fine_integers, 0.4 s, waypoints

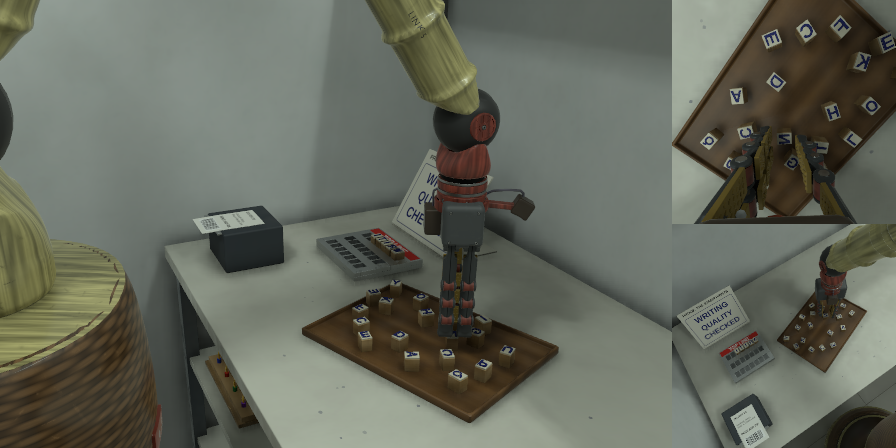R 597 136 57, 0 0 -100, 19 98 0, 28. Base. Camera 330 -682 531, 11 92 -37, 99 -12 0
59665,13589,5687,3059,31241,-6,2820,0,0,0

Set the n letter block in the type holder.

59685,13709,3986,2934,31259,-26,2821,15,9,1
